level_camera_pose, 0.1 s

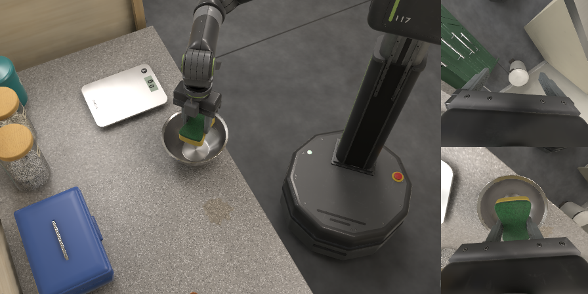R -53 1117 769, -5 99 -11, 92 0 -39, 48. L 569 1147 345, 0 100 0, 95 0 -31, 110. Camera 1238, 1 85 53, 100 -1 0
R487779442495599489592500461048 L642787336500600500595500469110

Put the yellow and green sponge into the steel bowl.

R486786443495599489592500461047
